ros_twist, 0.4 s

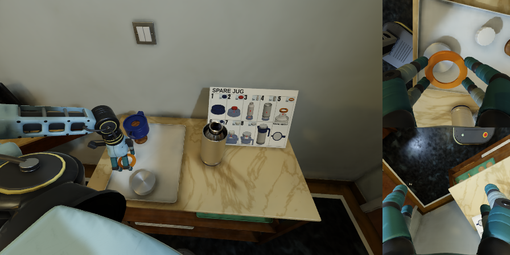R 365 -302 419, 0 0 -100, 0 100 0, 112, tips 19 -66 131, 19 66 131, -19 66 131, -19 -66 131. L 256 441 173, 0 1 -100, 76 64 0, 52, tips 19 34 131, 19 -34 131, -19 -34 131, -19 33 131. Base. Head 34 48. Camera 117 45 737, 55 37 -74, 56 -83 0

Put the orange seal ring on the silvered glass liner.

right_twist: {linear: {x: 0.001, y: 0.000, z: 0.000}, angular: {x: 0.00, y: 0.00, z: 0.00}}
right_gripper: {position: 0.112}
right_thumb: {thumb_x: 0.000, thumb_y: 0.000, thumb_z: 0.000}
right_index: {index_x: 0.000, index_y: 0.000, index_z: 0.000}
right_middle: {middle_x: 0.000, middle_y: 0.000, middle_z: 0.000}
right_ring: {ring_x: 0.000, ring_y: 0.000, ring_z: 0.000}
left_twist: {linear: {x: 0.139, y: -0.104, z: 0.073}, angular: {x: 0.00, y: 0.00, z: 0.26}}
left_gripper: {position: 0.037}
left_thumb: {thumb_x: 0.000, thumb_y: 0.000, thumb_z: 0.000}
left_index: {index_x: 0.000, index_y: 0.000, index_z: 0.000}
left_middle: {middle_x: 0.000, middle_y: 0.000, middle_z: 0.000}
left_ring: {ring_x: 0.000, ring_y: 0.000, ring_z: 0.000}
cmd_vel: {linear: {x: 0.000, y: 0.000}, angular: {z: 0.000}}
head: {pan: 0.00, tilt: 0.00}
